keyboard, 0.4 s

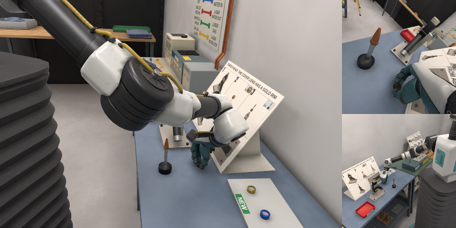R 124 492 665, -1 100 2, -34 -2 94, 15, tips 15 30 124, 23 59 125, 6 62 125, -10 43 56, -22 41 51. Base. Camera 507, 3 43 90, 100 -6 0

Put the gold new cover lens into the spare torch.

> thumb 0 -9 2 index 1 4 1 middle 0 6 2
